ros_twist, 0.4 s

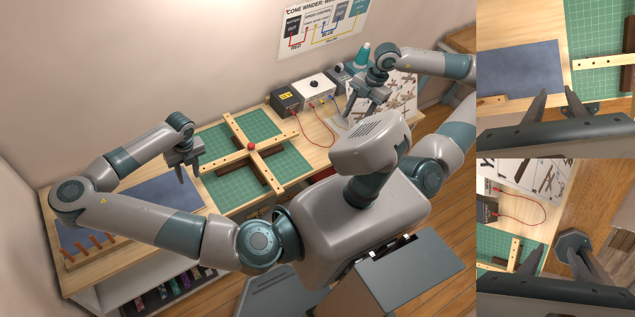R 407 -350 249, -3 14 -99, -97 -25 0, 60. L 487 277 148, 0 0 -100, 8 -100 0, 46. Base. Camera -155 410 1101, 54 -27 -80, -42 -90 3

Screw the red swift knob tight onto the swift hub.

right_twist: {linear: {x: 0.000, y: -0.001, z: 0.000}, angular: {x: 0.00, y: 0.00, z: 0.00}}
right_gripper: {position: 0.060}
left_twist: {linear: {x: 0.049, y: -0.212, z: 0.000}, angular: {x: 0.00, y: 0.00, z: -0.02}}
left_gripper: {position: 0.046}
cmd_vel: {linear: {x: 0.000, y: 0.000}, angular: {z: 0.000}}
